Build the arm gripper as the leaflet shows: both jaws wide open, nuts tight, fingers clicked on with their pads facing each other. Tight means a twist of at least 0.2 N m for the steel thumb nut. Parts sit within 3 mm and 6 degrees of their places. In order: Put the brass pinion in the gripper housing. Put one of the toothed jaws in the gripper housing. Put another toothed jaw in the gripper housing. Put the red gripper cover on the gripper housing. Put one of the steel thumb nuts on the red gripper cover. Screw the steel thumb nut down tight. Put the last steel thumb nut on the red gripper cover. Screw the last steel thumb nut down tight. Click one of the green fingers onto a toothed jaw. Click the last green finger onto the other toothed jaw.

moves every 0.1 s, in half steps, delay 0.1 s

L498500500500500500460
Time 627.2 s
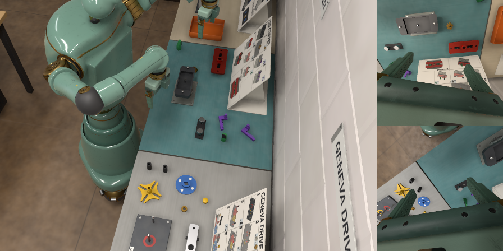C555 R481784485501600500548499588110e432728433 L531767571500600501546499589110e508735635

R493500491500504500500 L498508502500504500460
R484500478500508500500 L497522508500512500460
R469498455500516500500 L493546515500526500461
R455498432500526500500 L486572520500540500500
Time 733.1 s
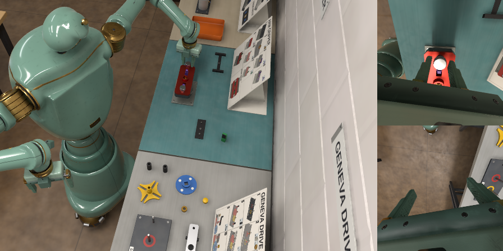C555 R398784384500600499599500516110e328744380 L513821569500600500598500478035e462753617

L500498502500386500500e498488500
L498498500500384500500
L498500500498384500500
L500500500498384500500e502484496
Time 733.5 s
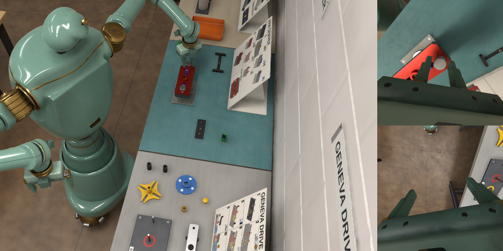C555 R398784384501600499599500516110e328744380 L513821569500600501582500558035e462750617

L500498500500384500500
L500498500500384500500e502486496
L500500500500384500500
L500500500500384500500e500486498
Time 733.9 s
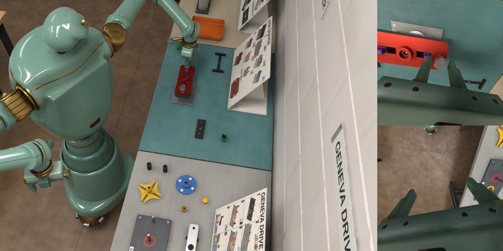C555 R398784384500600499599500516110e328744380 L513821568500600500511500599035e462746616

L500498500500386500500
L498500500500384500500
L500500500498384500500e500482496
L500500500498384500500
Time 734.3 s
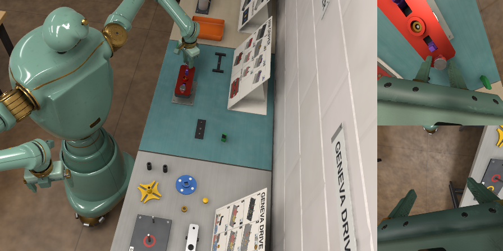C555 R398784384501600499599500516110e328744380 L513821568500600501434499575035e463743615

L500498500500398500500
L500498500500476500500e500498500
L500500500500562500465
L500500500500608500500
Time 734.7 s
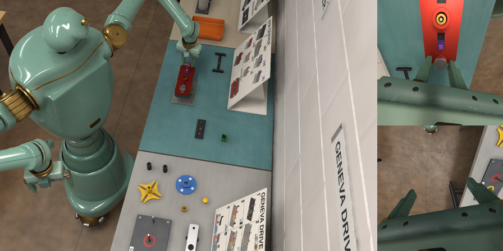C555 R398784384501600499599500516110e328744380 L513821568500600500410500543033e463740614

L500500500500618498500e497522506
L500500500500616498500
L500500500500616500500
L500500500500616500500e500520504
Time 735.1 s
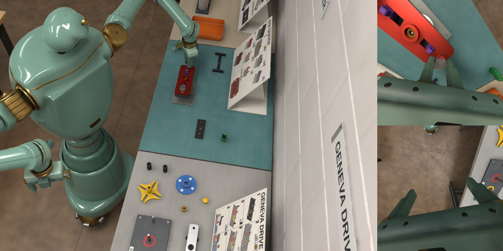C555 R398784384501600499599500516110e328744380 L513821568500600500471499596025e463744615

L500502500500616500500
L500502498498616500500
L500502498500616500500e497520506
L500502498500614500500
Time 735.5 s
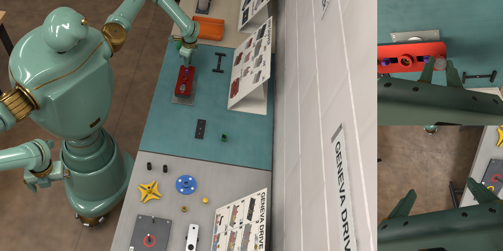C555 R398784384501600499599500516110e328744380 L513821569500600501552500585025e462747616

L500500498500616500500
L500500498500618500500e500516502
L498500498500618500500
L498500500500616500500
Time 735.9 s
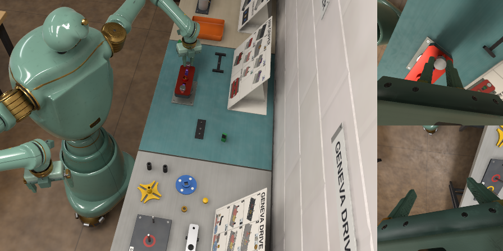C555 R398784384501600499599500516110e328744380 L513821569500600501598500518025e462751617

L498500500500614500500e498516502
L498502500500616502500
L498502498500618502500
L500502500500618502500e500518502
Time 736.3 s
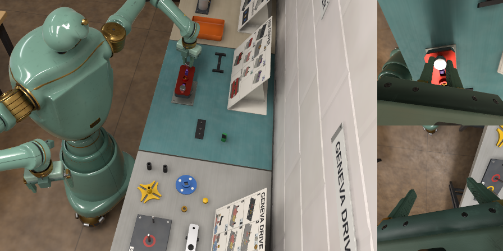C555 R398784384501600499599500516110e328744380 L514821569501600500580500440025e462754617

L500502500500616500500
L500502500500616500500
L500500500500616500500e500516500
L500500500500618500500
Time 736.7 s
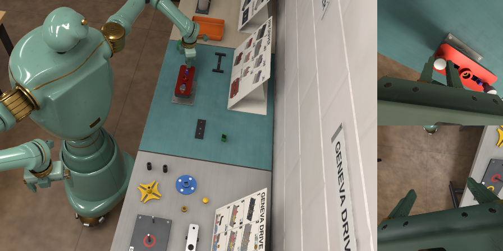C555 R398784384501600499599500516110e328744380 L514821569500600500509500400026e461757618

L500502502500612500500
L498502502502570500500
L500502502500528500500
hold
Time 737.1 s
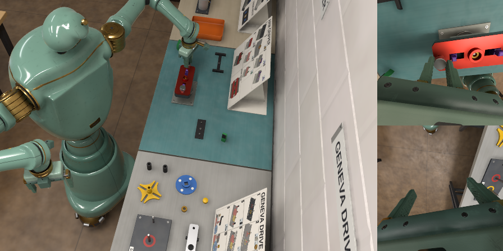C555 R398784384501600499599500516110e328744380 L514821568500600500449500414025e461759618

hold
L500500500500522500500e500510500
L500500500500546500500
L500502500500558500500
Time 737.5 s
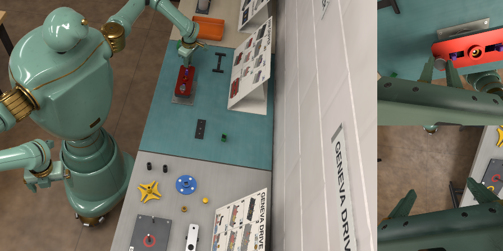C555 R398784384501600499599500516110e328744380 L514821568500600500440500420026e461760618

L498502502500554500500
L498502502500536500500
hold
hold
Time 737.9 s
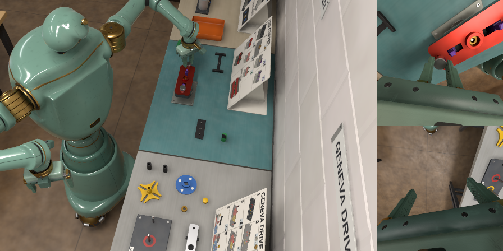C555 R398784384501600499599500516110e328744380 L514821568500600500418500443025e461761618

hold
L500502500500500500514
L500502500500500500512
hold
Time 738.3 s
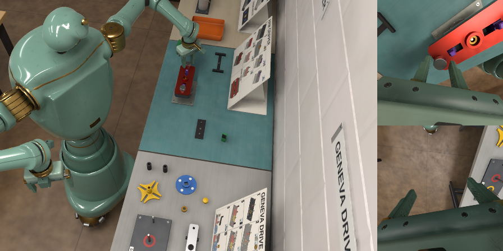C555 R398784384501600499599500516110e328744380 L514821568500600500418500443039e461761618

hold
L498490502
L500476502
L497464514500492500500e490500503
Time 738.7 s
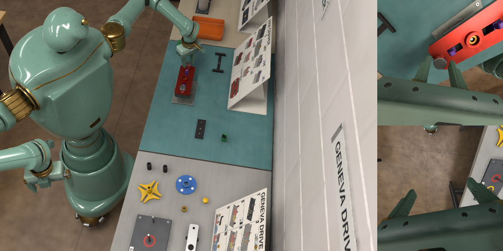C555 R398784384501600499599500516110e328744380 L514820568500600500418500443037e460761618

L494456535500476502500
L489466564500456502500
L485492586500440500500
L482512598500430500500e429496517
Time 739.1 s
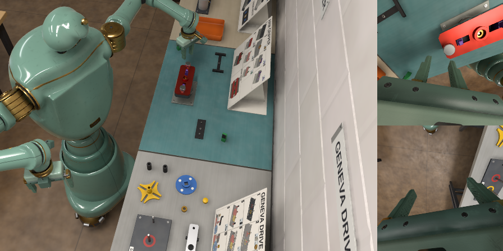C555 R398784384501600499599500516110e328744380 L512813577500600500432499426037e455759620

L482520600500428502500e437500513
L482522598500430502500e443500510
L482528596502430500500e446498508
L480530597502430500500e452500505
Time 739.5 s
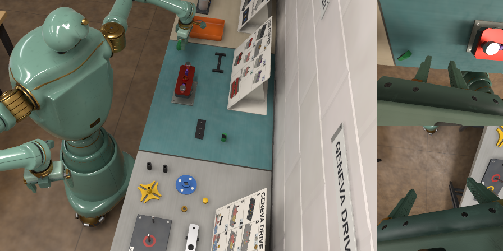C555 R399784384501600499599500516110e328744380 L509817598499600499477499403037e442759623

L478534599500430500500e458504502
L478534595500434500500e464508502
L477536591500438500500
L481532572500450500500
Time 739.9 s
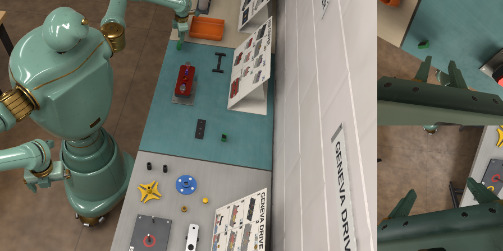C555 R398784384501600499599500516110e328744380 L504824618500600498526499404037e433760624

L489528549502466500500
L497520524502480500500
L501510510
hold
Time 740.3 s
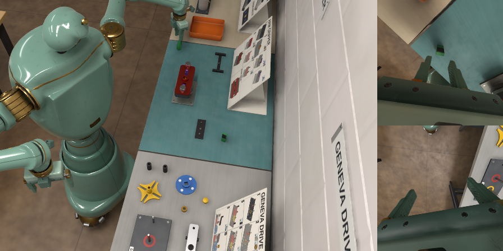C555 R398784384501600499599500516110e328744380 L502830628500600498548499412037e431761624

hold
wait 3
L500500498
hold
hold
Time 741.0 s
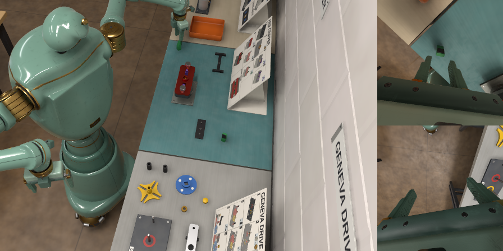C555 R398784384501600499599500516110e328744380 L502830628500600499548499412037e431761624

hold
L498512500
L498528500
L498548500
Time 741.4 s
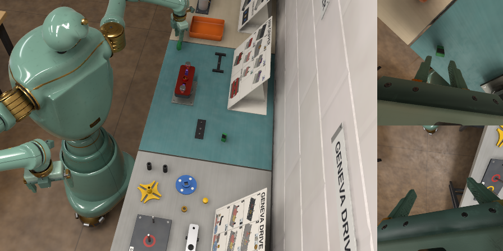C555 R398784384501600499599500516110e328744380 L502832628500600499548499412037e431761624

L498560502502500498500e502538498
L500554502
L500538502
L500524500
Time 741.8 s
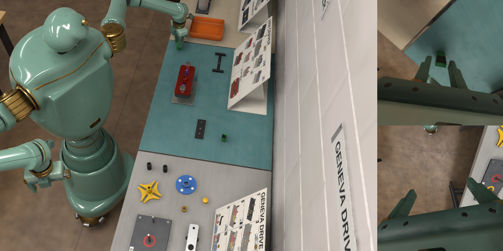C555 R398784384501600499599500516110e328745380 L502843628501600499548499412037e432768623

L500516500
L500508500
hold
hold
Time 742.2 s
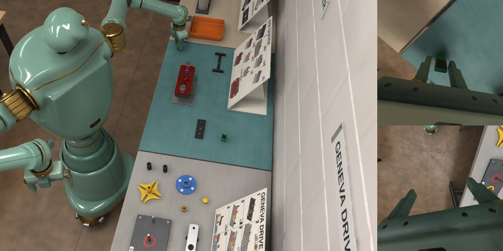C555 R398784384501600499599500516110e328745380 L502846628501600499548499412037e433769623

L500500500500500500463
hold
hold
hold
L500496500
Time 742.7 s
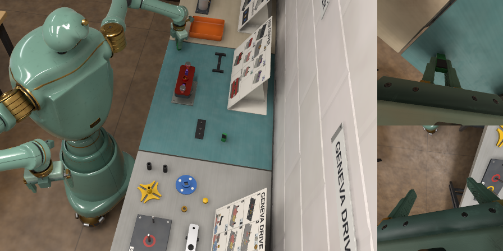C555 R398784384501600499599500516110e328745380 L502846628501600499548499412019e433769623

L500486498
L497474492500498500500
L493462471500490500500
L486454447500484500500e484468502
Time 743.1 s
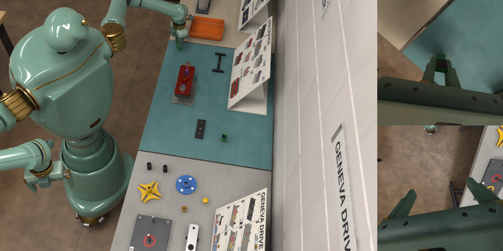C555 R398784384500600499599500516110e328745380 L502842627501600500549499413019e432767623

L478452424500478500500e482462502
L474454408498474502500e486460501
L476458400498472502500e500456498
L481460395498470502500e508460499
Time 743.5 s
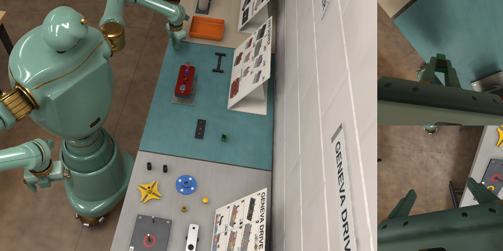C555 R398784384501600499599500516110e328744380 L498832610501600500562499422019e429760624

L489462393498470500500e526462497
L495462392498470500500e544464495
L501466391498470500500e558470494
L507466389498468500500e571476491
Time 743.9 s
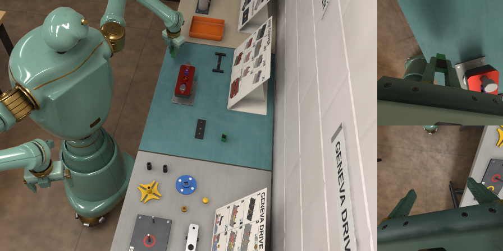C555 R398784384500600499599500516110e328744380 L495825589501600500578499437019e433752623

L513468392498468502500e583484487
L515472396498468502500e592492480
L519474395500470500500e602504473
L525474395500470500500
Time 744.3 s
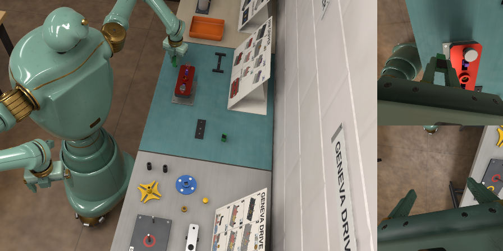C555 R398784384500600499599500516110e328744380 L498818567501600500590500456019e450748620

L531476396498470500500
L534480402498470500500
L534488416500474498500
L529496431500478498500
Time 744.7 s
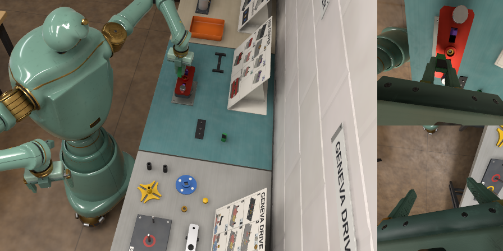C555 R398784384500600499599500516110e328744380 L505814546500600500597500476019e472752612

L520504456498486500500
L511508475498492500500
L505506491
hold
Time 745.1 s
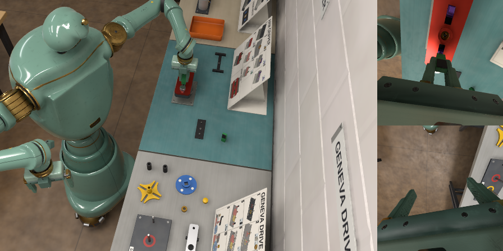C555 R398784384501600499599500516110e328744380 L509815537500600500599500485019e483758605

L500500500
hold
L498500500
L498504502502502498500
L496508502502504498500
L496510500500504498500
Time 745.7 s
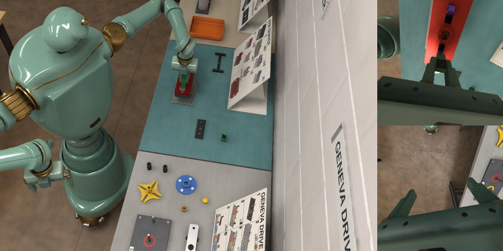C555 R398784384501600499599500516110e328744380 L509815537501600500599499485019e483758604

L498508498
L500508500
L500508500
L500506500
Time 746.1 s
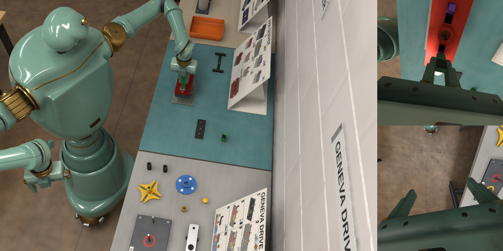C555 R398784384501600499599500516110e328744380 L508817537502600500599498483019e483758604

L500508498
L500508500
L498508500
L498508500
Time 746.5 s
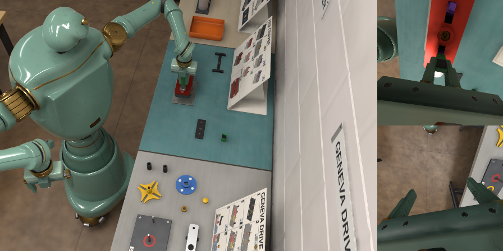C555 R398784384501600499599500516110e328744380 L508819537502600501599498483019e484759604

L500508500
L500508500
L500508500
hold
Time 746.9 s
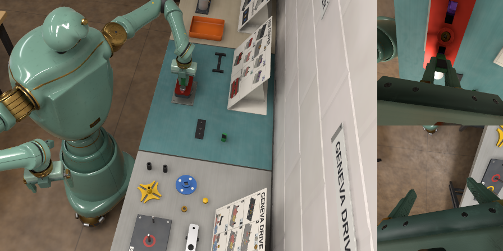C555 R398784384501600499599500516110e328744380 L508820537502600501599498483019e484759604

hold
L500500500
hold
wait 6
L500500500500500500514
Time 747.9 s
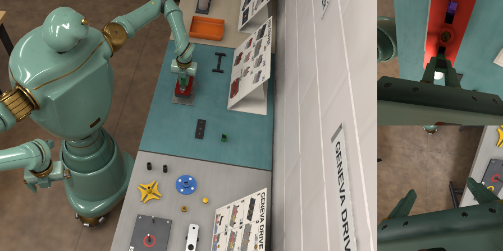C555 R398784384501600499599500516110e328744380 L508820537502600500599498483019e484759604

L500500500500500500511
hold
hold
L498496500
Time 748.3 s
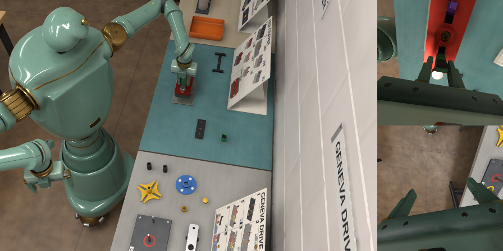C555 R398784384501600499599500516110e328744380 L508820537502600501599498483030e484759604

L500484498
L500468498
L500438498
L504418496
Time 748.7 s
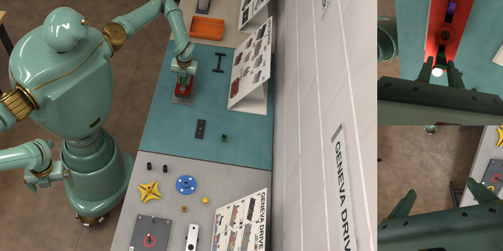C555 R398784384501600499599500516110e328744380 L508817537502600500599498483030e484759604

L522432476500504500500
L541464451500508502508
L557498434500510502500
L566520423500510500500
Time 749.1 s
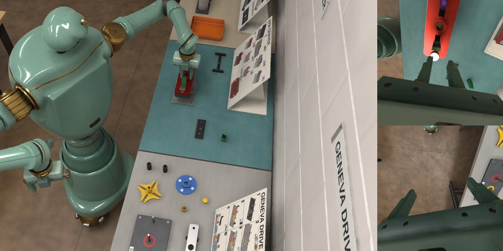C555 R398784384501600499599500516110e328744380 L512804532502600500598498481038e489761599

L566532419500510500500
L566536417500512500500
L566536417500512498500
L566538419500512498500
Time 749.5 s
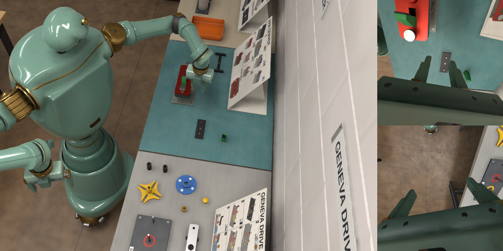C555 R398784384501600499599500516110e328744380 L526810516500600500596500473038e501772581

L566538419500510498500
L566538419500510498500
L564536419498512498500
L564538421498512496500
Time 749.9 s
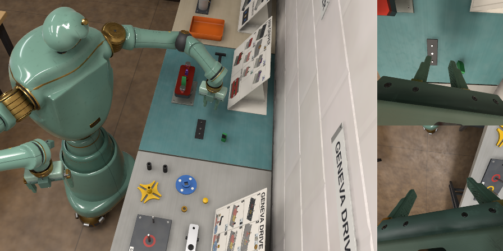C555 R398784384500600499599500516110e328744380 L540817499499600501594501466038e507779560

L564540423498510496500
L559540428500508496500
L541534449500506496500
L525526469500506496500
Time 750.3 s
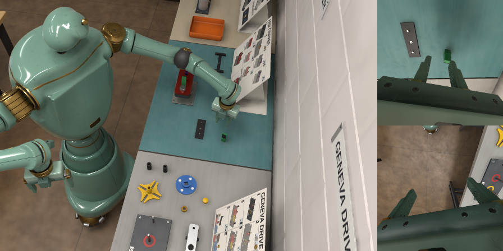C555 R399784384500600499599500516110e328744380 L553826483499600500591501459038e507782536

L513514489
hold
hold
hold
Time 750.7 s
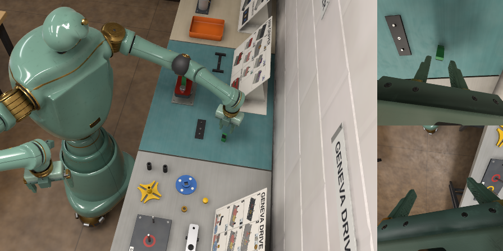C555 R398784384501600499599500516110e328744380 L556829479500600500590500456038e506782529

hold
L500512500500498500500
L498528500
L496550500500498500500
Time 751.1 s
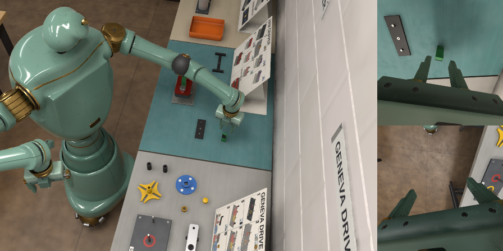C555 R398784384501600499599500516110e328744380 L557830479500600500590499457038e506782529

L496560500500498498500
L498556500
L500542500
L500526502
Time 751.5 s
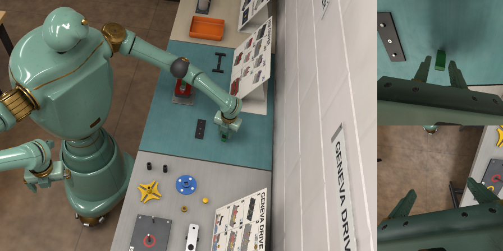C555 R398784384501600499599500516110e328744380 L556841479501600500591499458038e504787529

L500516502
L500508502
hold
hold
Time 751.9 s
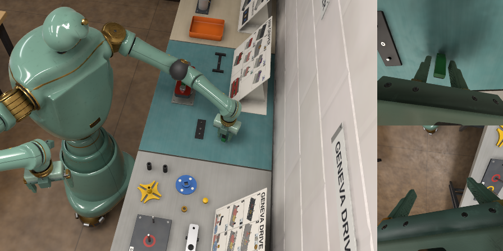C555 R398784384501600499599500516110e328744380 L556846479501600500591499458038e503788528

L500498500500498500462
hold
L498498500500500500500
hold
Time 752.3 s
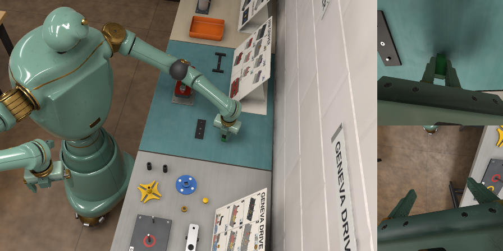C555 R398784384501600499599500516110e328744380 L556846479501600500591499459019e503788528

hold
L500488502
L497474508
L487460528500498500500
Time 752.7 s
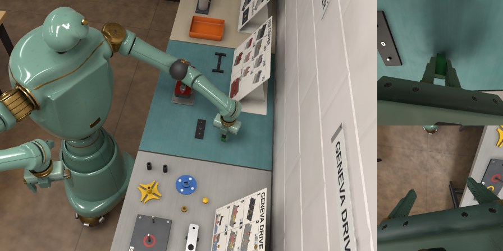C555 R398784384500600499599500516110e328744380 L556845479501600500591499458019e503788528

L475454553500494500500
L466450576500492502500
L459452587500492502500
L451456590500492502500
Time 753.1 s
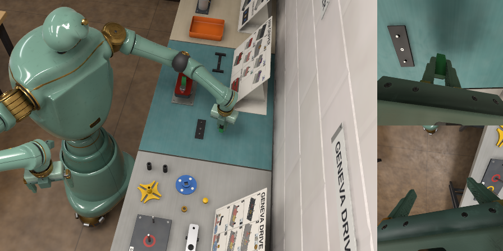C555 R399784384501600499599500516110e328744380 L552836488502600500592498461019e505789543

L449460592500490504500
L447462594500490504500
L448462596500490504500
L445464594500492504500
